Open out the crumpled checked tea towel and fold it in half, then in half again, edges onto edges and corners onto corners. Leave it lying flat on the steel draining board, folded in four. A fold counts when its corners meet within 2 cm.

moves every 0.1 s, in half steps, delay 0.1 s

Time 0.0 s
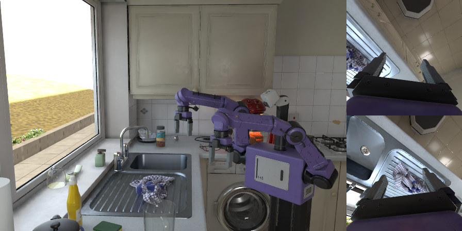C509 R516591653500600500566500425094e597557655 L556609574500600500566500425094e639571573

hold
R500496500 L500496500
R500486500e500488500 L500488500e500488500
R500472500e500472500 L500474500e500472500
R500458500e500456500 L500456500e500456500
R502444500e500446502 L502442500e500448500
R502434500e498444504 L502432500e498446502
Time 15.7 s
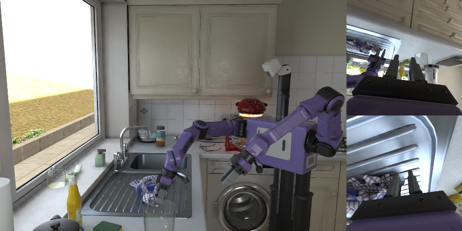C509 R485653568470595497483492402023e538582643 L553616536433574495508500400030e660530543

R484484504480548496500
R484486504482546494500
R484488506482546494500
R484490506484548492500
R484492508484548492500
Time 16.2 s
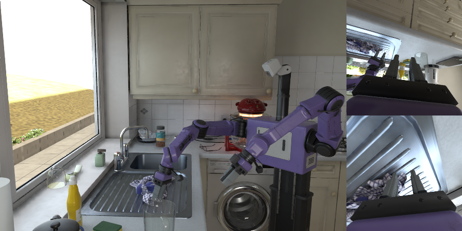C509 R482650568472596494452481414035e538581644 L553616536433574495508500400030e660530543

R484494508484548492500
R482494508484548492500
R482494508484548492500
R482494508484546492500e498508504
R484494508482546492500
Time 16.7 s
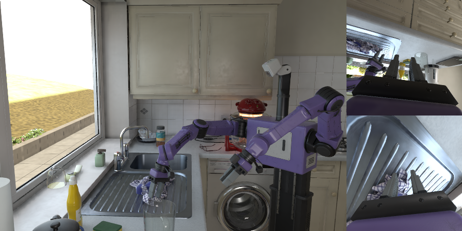C509 R479648570475596492426476438035e538581644 L553616536433574495508500400030e660530543

R484494508484548492500
R484494508484548492500
R482494508484548492500
R484494508482548492500
R484494508484544492500
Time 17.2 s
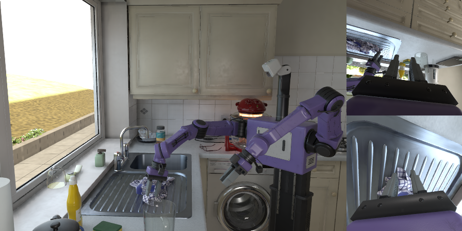C509 R476647571477597489409475468035e537581644 L553616536433574495508500400030e660530543

R488496506488532494500
hold
hold
hold
hold
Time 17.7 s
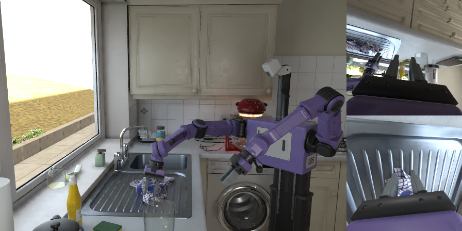C509 R473647573478597486403477489035e537581645 L553616536433574495508500400030e660530543

R498516498496512498500
R494534494494520496500
R494546494494520496500
R496546496
R498538502
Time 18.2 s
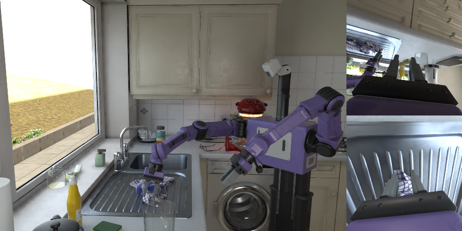C509 R473650572478597486402478498035e538584643 L553616536433574495508500400030e660530543

R498530508
R500524510
R500520508
R500514504
R500508502
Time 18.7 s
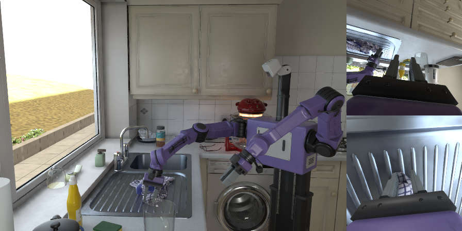C509 R472657573478597486402478500035e538586643 L553616536433574495508500400030e660530543

hold
hold
hold
hold
R500504500
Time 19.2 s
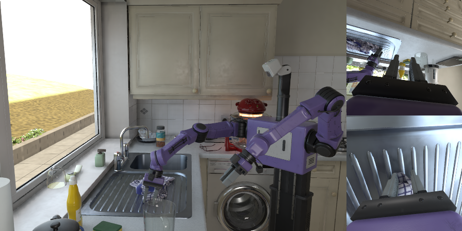C509 R472657573478597486402478500035e537586643 L553616536433574495508500400030e660530543

hold
R500506500
R500506500500500500490
R500506498500500500490
R500506498500500500490
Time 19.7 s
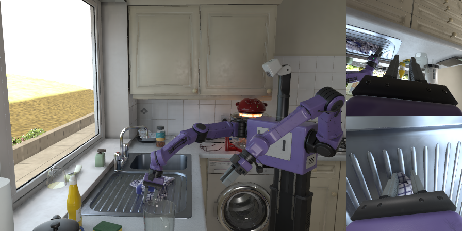C509 R472658573478597485402478500035e537587643 L553616536433574495508500400030e660530543

R500506498500500500490
R500506500500500500490
R500504500500500500494
R498506500500500500493
hold
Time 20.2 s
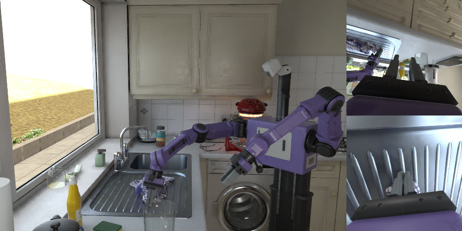C509 R472658573478597486402478500007e538587643 L553616536433574495508500400030e660530543

R498506500500500500495
R500506500
hold
R500506498
hold
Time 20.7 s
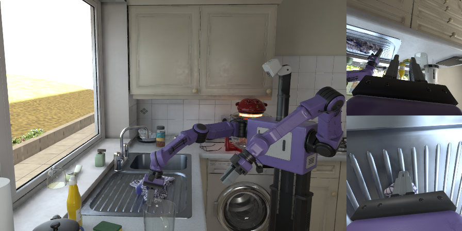C509 R472658573478597486402478500002e538587643 L553616536433574495508500400030e660530543

hold
hold
hold
R500506500
hold
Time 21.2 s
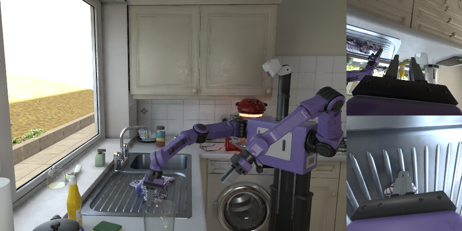C509 R472658573478597486402478500002e538587643 L553616536433574495508500400030e660530543

hold
hold
hold
hold
hold
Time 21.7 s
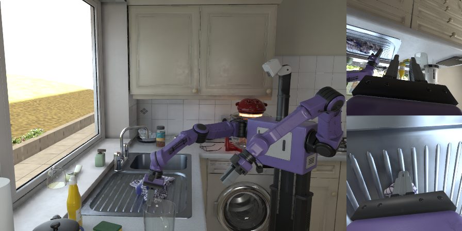C509 R472658573478597486402478500002e538587643 L553616536433574495508500400030e660530543

hold
hold
hold
hold
hold
